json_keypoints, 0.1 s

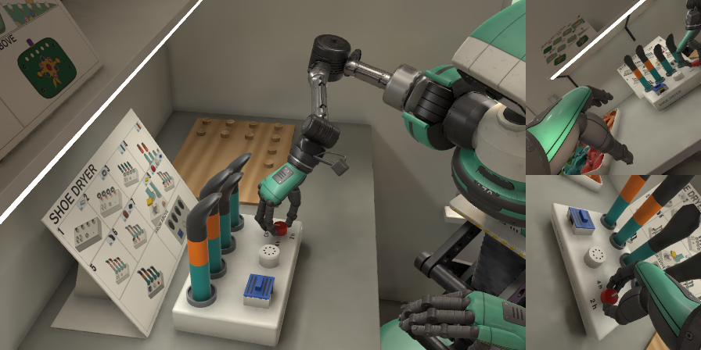R 527 -211 81, -3 0 -100, 100 -4 -3, 24, tips 15 27 124, 24 66 125, 7 66 125, -10 43 56, -22 42 50. L 553 245 201, 41 -46 -79, -52 59 -62, 96, tips 15 12 123, 21 -106 124, 4 -106 125, -13 -107 122, -28 -104 102. Base. Camera 1035 565 806, -43 -72 -54, -86 51 1
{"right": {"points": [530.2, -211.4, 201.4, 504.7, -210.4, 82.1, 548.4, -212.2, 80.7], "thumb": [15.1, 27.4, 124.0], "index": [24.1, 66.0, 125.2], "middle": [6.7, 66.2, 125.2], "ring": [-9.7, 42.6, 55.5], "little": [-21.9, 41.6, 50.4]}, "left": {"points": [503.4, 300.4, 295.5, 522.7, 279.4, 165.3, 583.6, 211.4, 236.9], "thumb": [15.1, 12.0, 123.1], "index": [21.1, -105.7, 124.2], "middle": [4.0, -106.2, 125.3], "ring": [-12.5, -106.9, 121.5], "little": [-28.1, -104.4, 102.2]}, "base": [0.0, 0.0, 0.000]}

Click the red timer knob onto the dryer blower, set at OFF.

{"right": {"points": [529.6, -210.9, 200.0, 511.4, -210.2, 80.5, 540.6, -211.4, 79.6], "thumb": [17.2, 48.3, 117.9], "index": [22.7, 55.1, 122.3], "middle": [5.9, 56.1, 121.8], "ring": [-9.8, 42.8, 55.3], "little": [-21.3, 40.8, 50.9]}, "left": {"points": [503.4, 300.4, 295.5, 522.7, 279.5, 165.3, 583.6, 211.5, 236.8]}, "base": [0.0, -0.1, 0.000]}
